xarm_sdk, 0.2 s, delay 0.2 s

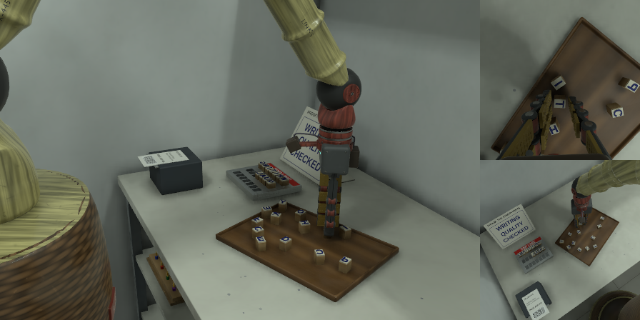R 620 180 40, -1 0 -100, -23 -97 1, 28. Base. Camera 330 -682 531, 11 92 -37, 99 -13 0
arm.set_servo_cartesian([620.4, 180.3, 39.6, 179.7, 0.3, -13.6])
arm.set_gripper_position(182)
base.move(0.0, 0.0, 0.0)

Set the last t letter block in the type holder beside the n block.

arm.set_servo_cartesian([620.3, 180.3, 39.6, 179.7, 0.2, -13.5])
arm.set_gripper_position(64)
base.move(0.1, 0.1, 0.0)
